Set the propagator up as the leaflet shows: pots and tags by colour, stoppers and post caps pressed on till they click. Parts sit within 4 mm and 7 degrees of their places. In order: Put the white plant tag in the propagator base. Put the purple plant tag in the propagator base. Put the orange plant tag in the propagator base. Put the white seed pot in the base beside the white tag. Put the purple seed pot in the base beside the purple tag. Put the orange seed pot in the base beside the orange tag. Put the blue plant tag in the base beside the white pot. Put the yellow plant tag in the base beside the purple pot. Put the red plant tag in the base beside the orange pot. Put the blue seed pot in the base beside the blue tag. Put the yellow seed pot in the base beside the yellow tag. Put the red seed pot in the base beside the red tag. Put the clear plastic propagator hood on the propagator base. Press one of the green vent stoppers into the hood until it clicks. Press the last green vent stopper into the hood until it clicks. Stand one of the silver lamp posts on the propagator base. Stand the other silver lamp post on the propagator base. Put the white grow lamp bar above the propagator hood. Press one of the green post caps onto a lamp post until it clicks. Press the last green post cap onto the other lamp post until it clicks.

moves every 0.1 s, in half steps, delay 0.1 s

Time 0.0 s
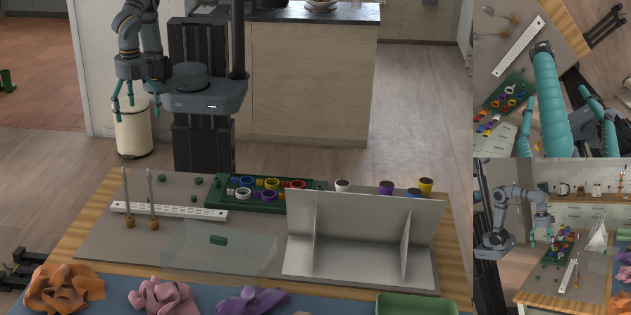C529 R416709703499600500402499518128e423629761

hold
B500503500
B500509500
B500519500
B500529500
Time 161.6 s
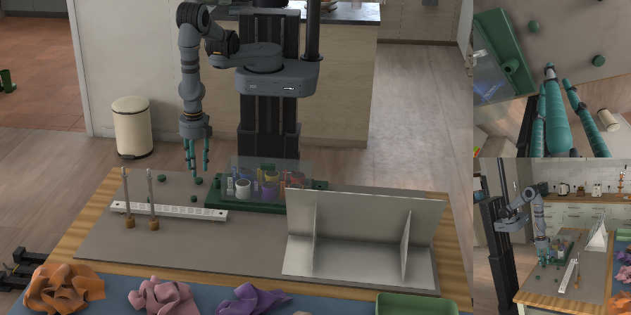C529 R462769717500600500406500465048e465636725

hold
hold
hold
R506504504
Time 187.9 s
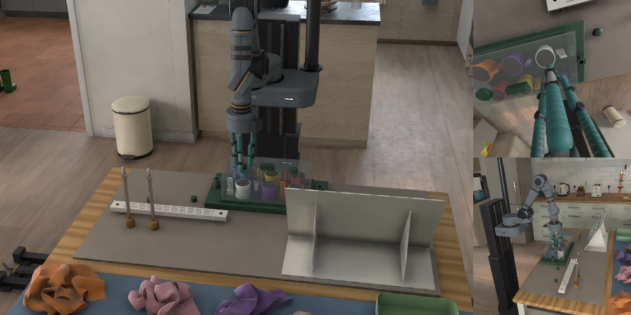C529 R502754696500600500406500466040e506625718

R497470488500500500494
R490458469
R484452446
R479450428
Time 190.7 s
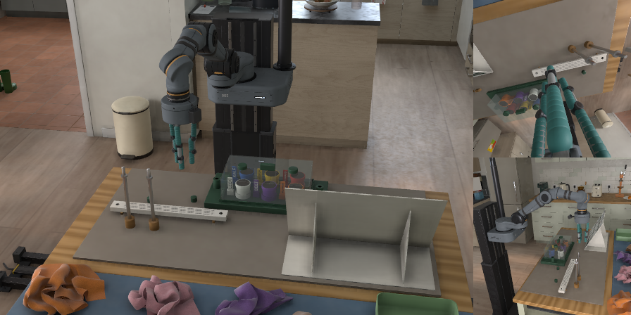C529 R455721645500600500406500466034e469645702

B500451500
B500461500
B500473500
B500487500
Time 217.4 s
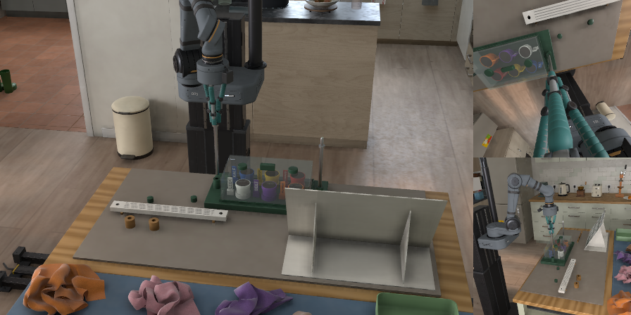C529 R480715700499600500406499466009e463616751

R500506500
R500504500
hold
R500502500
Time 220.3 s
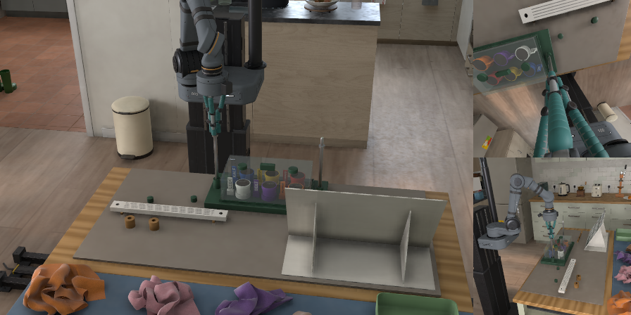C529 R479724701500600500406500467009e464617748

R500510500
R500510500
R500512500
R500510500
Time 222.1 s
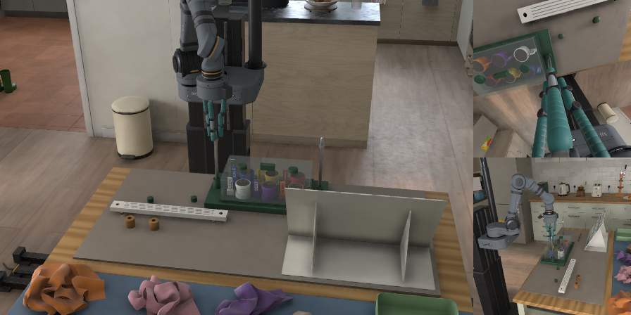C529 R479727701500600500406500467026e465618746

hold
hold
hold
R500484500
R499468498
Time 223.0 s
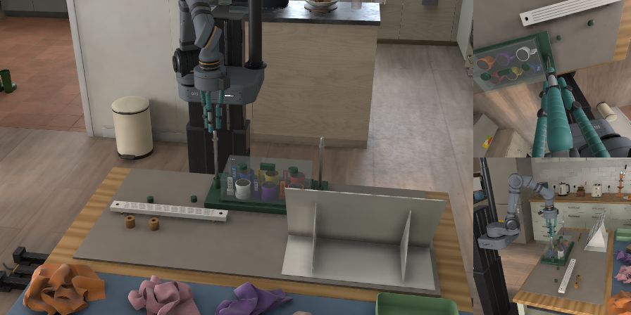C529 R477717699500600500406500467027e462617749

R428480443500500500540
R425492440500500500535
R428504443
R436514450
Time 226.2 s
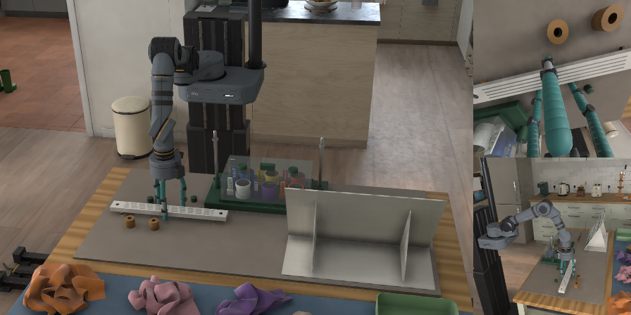C529 R441780671500600500406500466076e445656702

hold
R500500500500500500472
hold
hold
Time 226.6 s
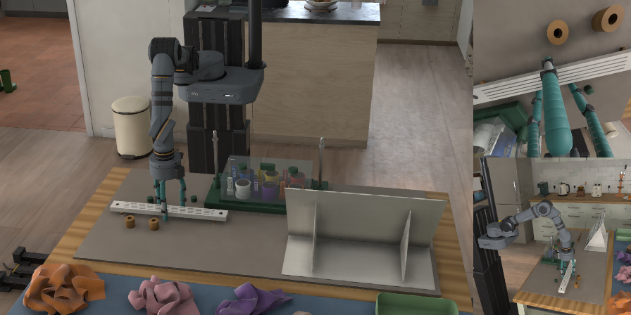C529 R441781671500600500406500467071e445657702

hold
hold
hold
hold
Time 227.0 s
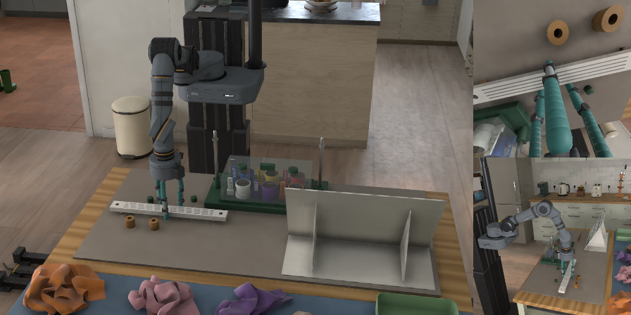C529 R441781671500600500406500466058e445657702

hold
hold
hold
R500484500
R501464502
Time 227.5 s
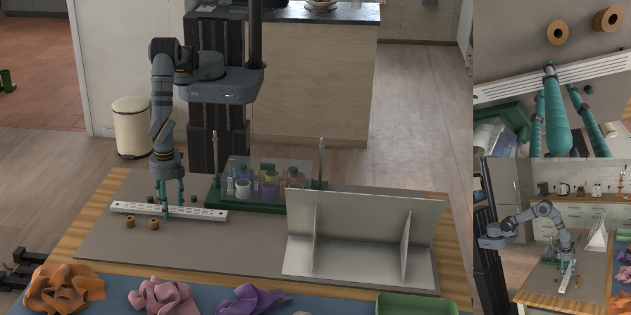C529 R441780671500600500406500466057e445657702

R503436501
R505414502
R512402503
R520398506
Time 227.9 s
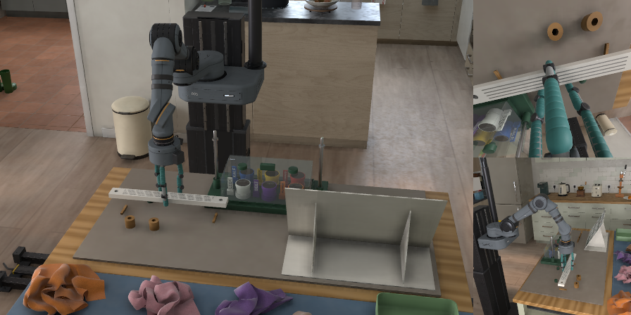C529 R442765671500600499406500467057e445647708

R531400510
R541404512
R553414516
R565422519
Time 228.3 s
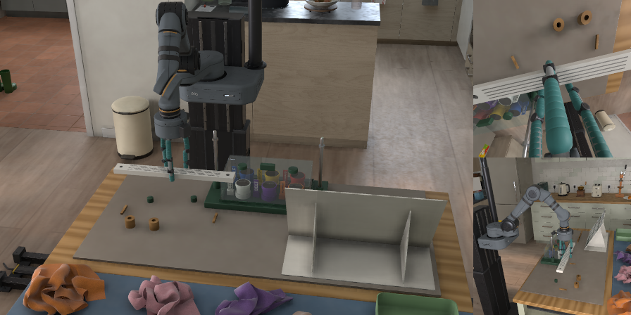C529 R449744673500600499406500467057e450634718

R575436521
R583446524
R591456527
R596464527
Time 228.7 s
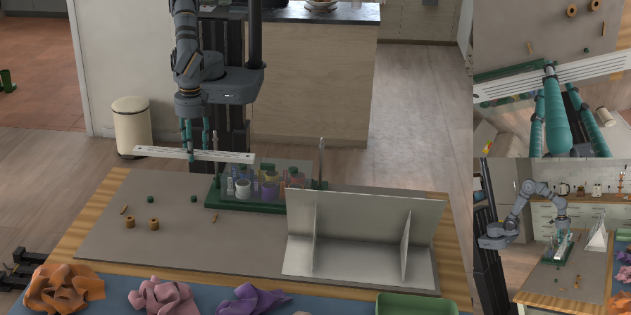C529 R466730678500600499406500467057e459626728

R598468528
R598470528
R598470528
R598468528
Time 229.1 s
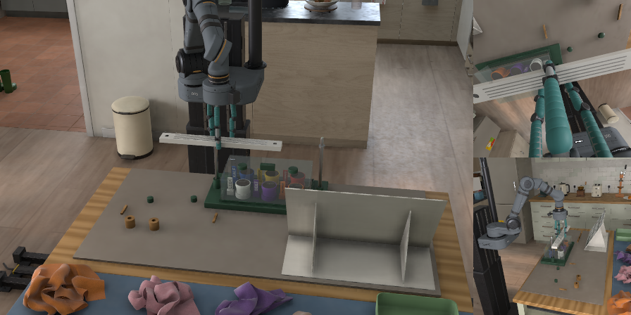C529 R488723684500600500406499467057e470622734

R598468528
R598472528
R596476527
R586480525
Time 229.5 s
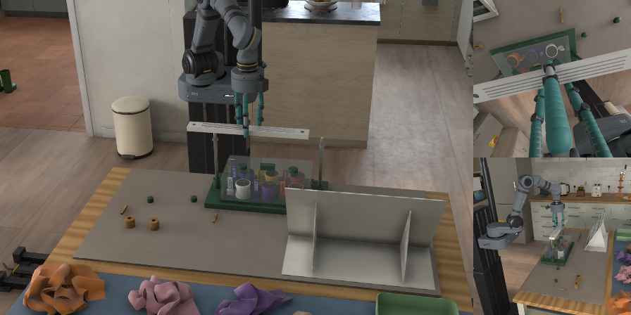C529 R509717690499600500406499467057e481621738

R568490520
R546502514
R523512507
R505516502
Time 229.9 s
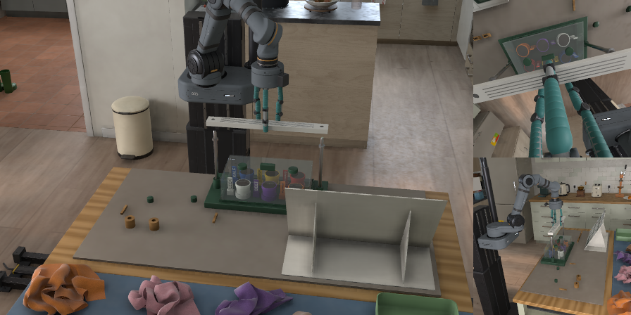C529 R523716694499600500406499467057e489621739

R499512498
R497506499
R500504500
R500502500
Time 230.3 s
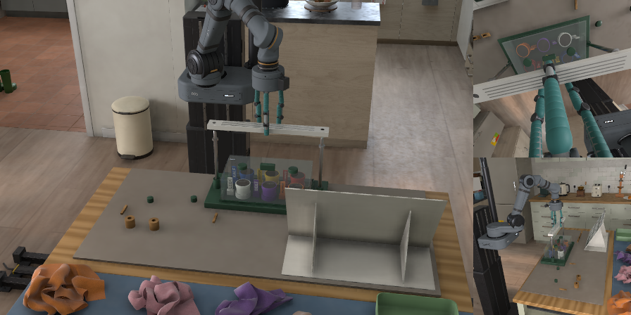C529 R523718694500600500406500467057e490622738

hold
hold
R500500500
R500502500
R501504502
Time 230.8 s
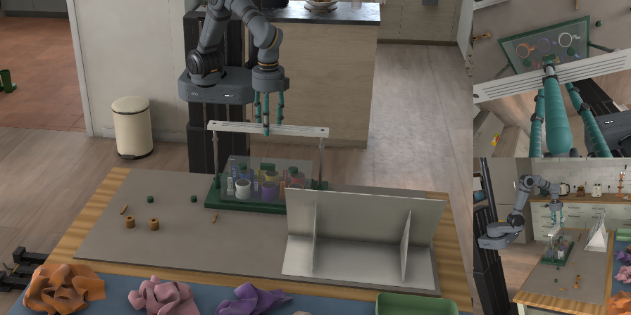C529 R523719694500600500406500467057e490622738

R500508500
R500508500
R500506500
R500504500
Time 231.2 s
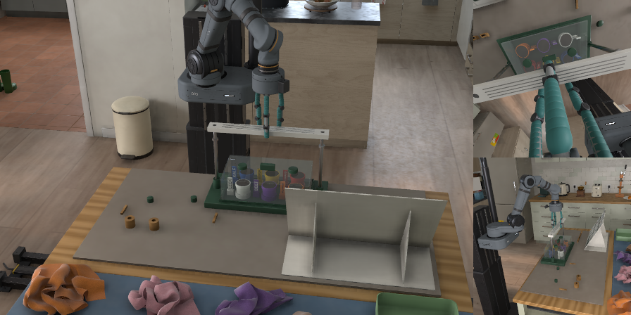C529 R523721694500600500406500467057e491622737

R500504500
R500504500
R501504502
R501504502
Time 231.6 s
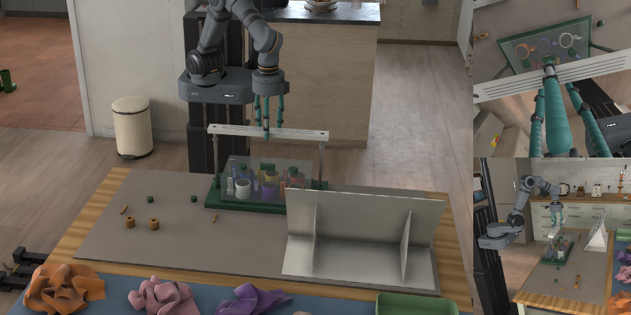C529 R523722694500600500406500467057e491623737

R500506500
R500508500
R500510500
R500510500
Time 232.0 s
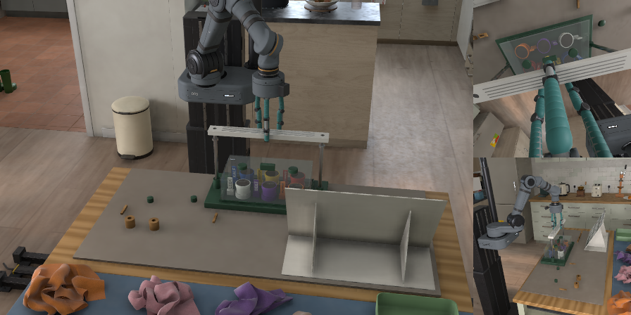C529 R523724694500600500406500467057e491623737

R500510500
R500510500
R500510500
R500510500
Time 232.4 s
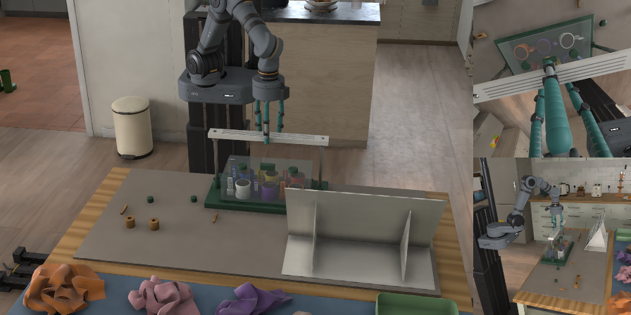C529 R523726694500600500406500467057e492624736

R500510500
R499510503
hold
R500498500
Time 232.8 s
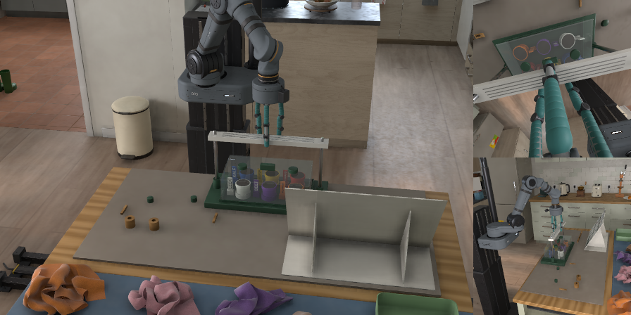C529 R523728694500600499406500467057e493624735

hold
hold
hold
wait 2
R500500500500500500515
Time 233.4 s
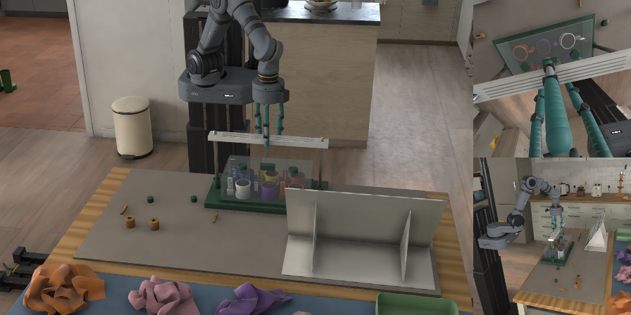C529 R523728694500600500406500467057e493624735

R500500500500500500512
hold
hold
hold
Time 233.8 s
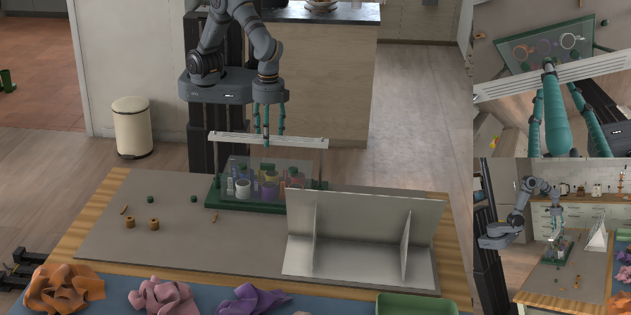C529 R523728694500600500406500467069e493624735

hold
R500484500
R498466501
R492460501500498500500
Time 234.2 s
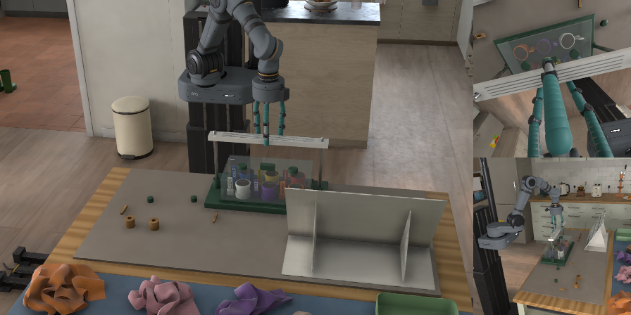C529 R523726694500600500406500467069e492624735

R479466498500496500469
R454480495500494500500
R426492492500490500500
R406498490500488500500
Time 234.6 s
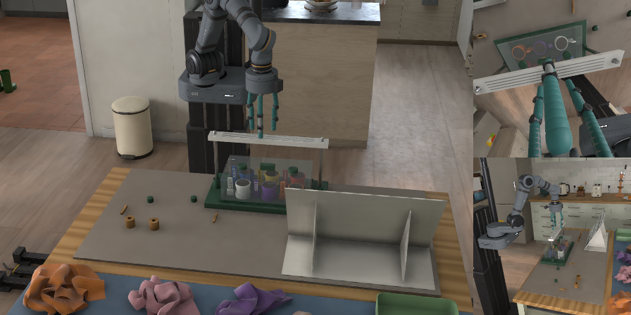C529 R516720694500600499407500463062e487621738

R397498490501486502500
R394500489501486502500
R394500489500486500500
R392500489500486500500
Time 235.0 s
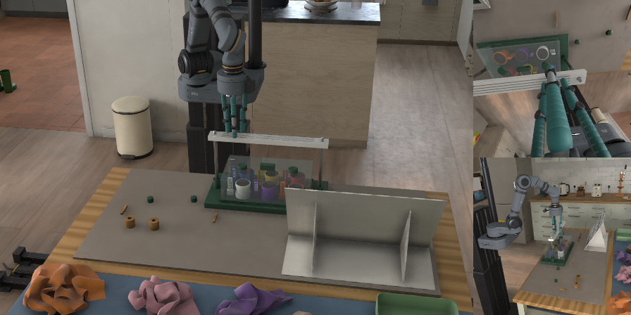C529 R493720691500600499412500453038e474620740

R395500490501488502500
R399502491501488502500
R407506489501488502500
R426528492501488502500
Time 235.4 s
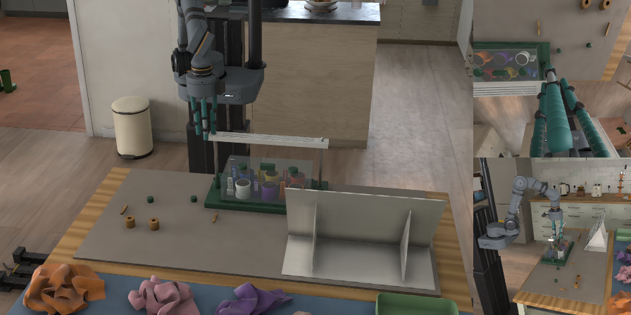C529 R470720689501600500417500444038e462619741

R447554495501490502500
R470580496500490500500
R486596498498490501500
R495604498
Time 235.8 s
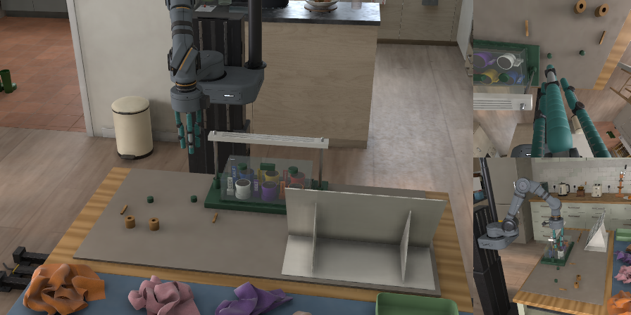C529 R460734688501600501422501437038e456622735

R500606500498498501500
R502604499
R502598499
R502580499
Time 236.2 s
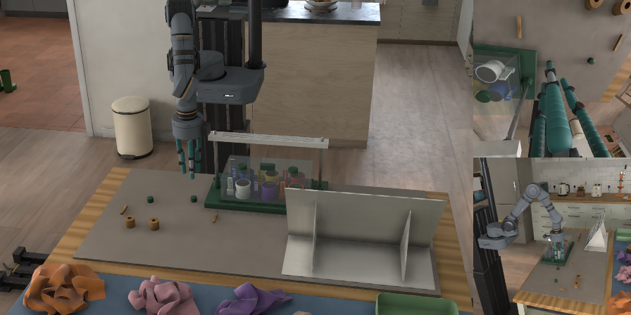C529 R459757688500600501423501436038e457632721

R502560499
R503542501
R503526501
R500514500
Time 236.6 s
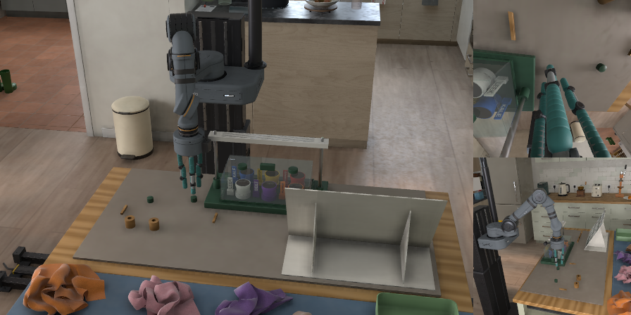C529 R460769688500600500423500436038e458641712

R500508500
hold
hold
hold
R502504504
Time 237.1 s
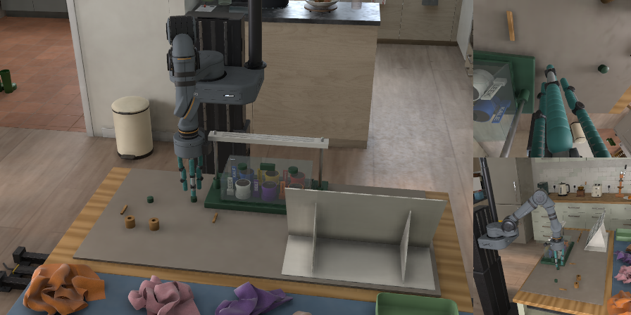C529 R460771688500600500423500436038e458642711

R503510507
R503520507
R501530502
R500532500
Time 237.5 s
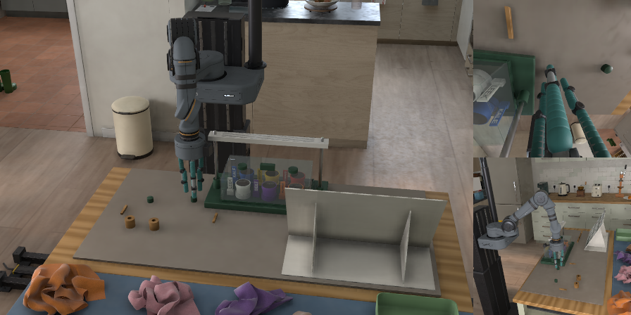C529 R460774689500600500423500436038e458644709

R499528498
R500520500
R501514502
R500508500
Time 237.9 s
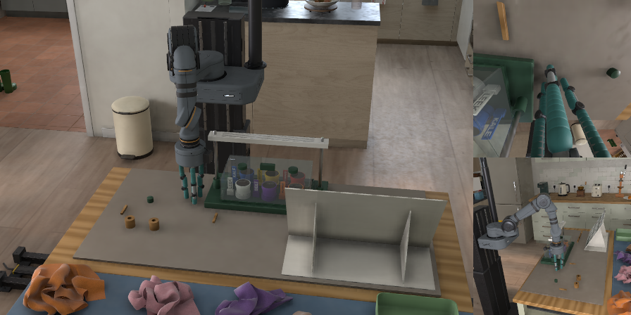C529 R460780689500600500423500436038e459649706

R500504500
R500502500
hold
hold
R500500500501500502476
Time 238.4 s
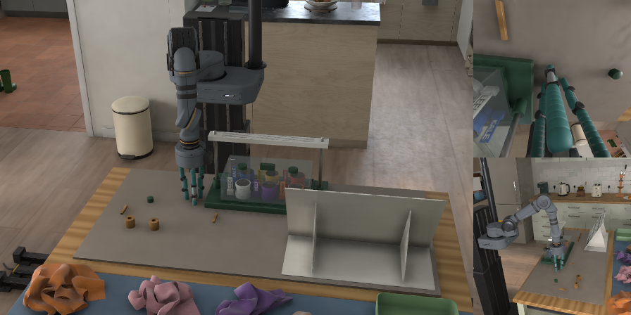C529 R460781689500600500423500436038e459650705

hold
R500500500500500500500
hold
hold
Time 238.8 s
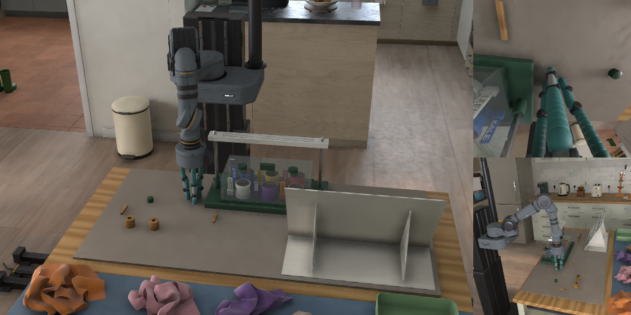C529 R460781689500600500423500436025e459650705

hold
hold
R500500500500500500493
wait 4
R500484500500500500504
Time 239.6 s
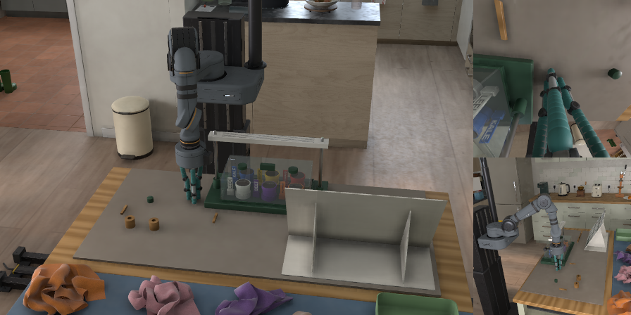C529 R460781689500600500423500436021e459650705

R500462500
R500438500
R500420500
R501406502
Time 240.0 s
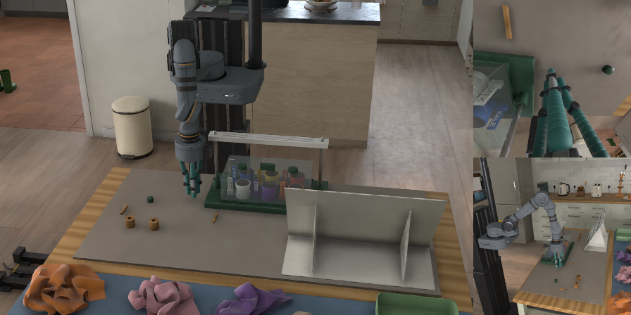C529 R460773689500600500423500436021e458643710

R501398502
R500394500
R502394499
R504394500
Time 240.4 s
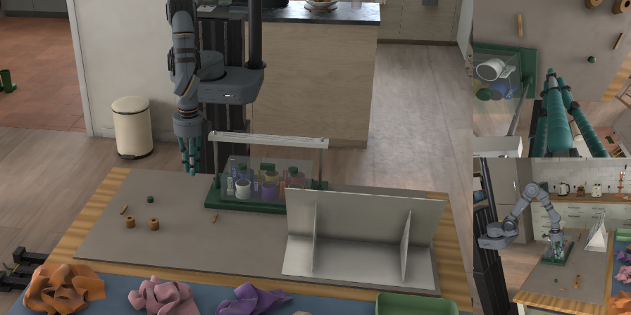C529 R460751689500600499423499436021e457629724

R507398501
R520404500
R534416498
R557446496
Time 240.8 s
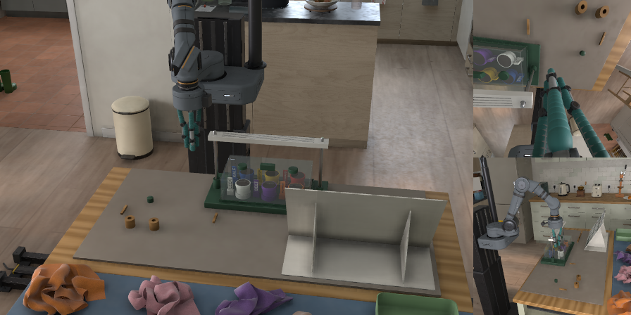C529 R462728689500600499423499436021e457621738

R576474494502500499500
R593488493
R602492493
R607492494
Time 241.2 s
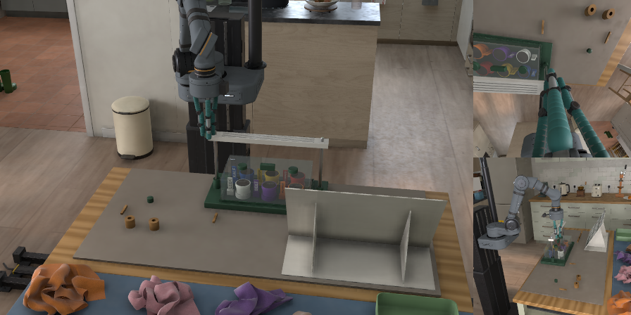C529 R477720688500600500423500436021e465620739

R608490495
R606492496
R605492494
R605492494
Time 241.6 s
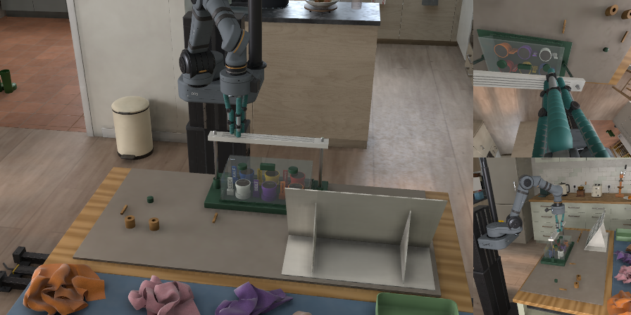C529 R501718687499600500423500436021e478621736

R605492494
R605492494
R605490494
R605490494
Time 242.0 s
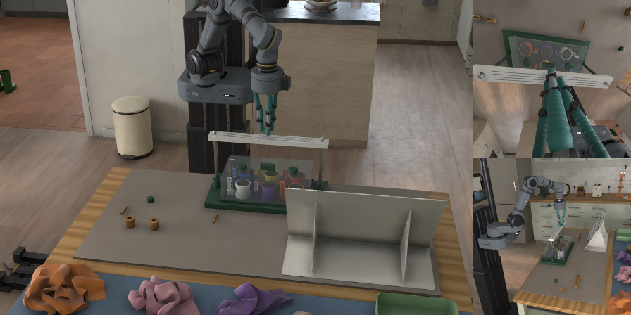C529 R524716686499600500423500436021e493625732

R605492494
R605492494
R602492493
R592494496
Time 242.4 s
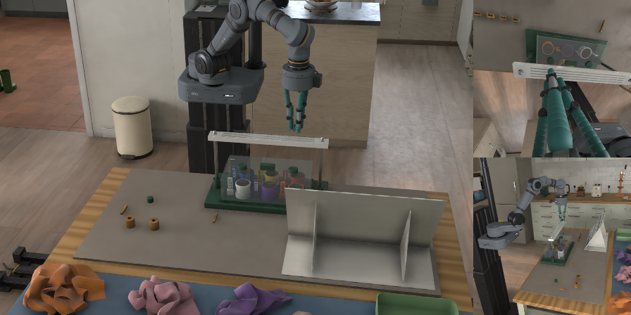C529 R548714685499600500423500436021e510632729

R577500496
R549510496
R524520496
R507520497
